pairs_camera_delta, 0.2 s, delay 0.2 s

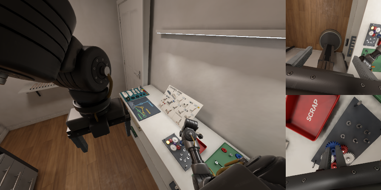R 318 371 754, 0 82 57, -23 55 -80, 13. L -102 128 278, 0 83 56, 92 -22 32, 110. Base. Head -23 34. Camera 799, 0 -82 -57

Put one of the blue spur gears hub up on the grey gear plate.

R: position x=-6 y=+6 z=+8 rotation rx=+0.2 ry=-0.1 rz=+0.0 grip=-13 | L: position x=+0 y=+0 z=+0 | base forward=+0 left=+0 turn_left=+0.0
